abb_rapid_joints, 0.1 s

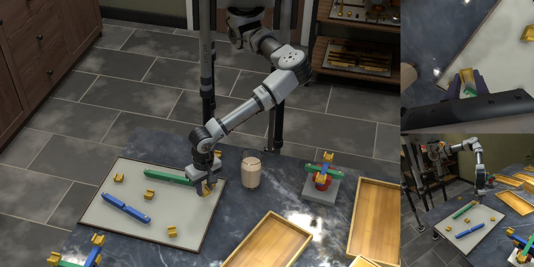R joints -30 103 111 97 79 68 -100, 747 -138 65, 0 0 -100, 60 -80 0, 30. Torso joints 566. Base. Camera 1881 -45 1358, -73 -6 -68, -5 100 -4
MoveAbsJ [-29.7,103.3,111.0,97.4,78.7,67.8,-99.7], vmax, fine, tool0;
g_MoveTo 29.5;
Set_torso [566.3];
Set_base [0.0,0.0,0.0];

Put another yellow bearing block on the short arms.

MoveAbsJ [-30.1,104.0,110.5,97.5,78.0,68.2,-100.4], vmax, fine, tool0;
g_MoveTo 19.6;
Set_base [-0.1,0.1,0.0];
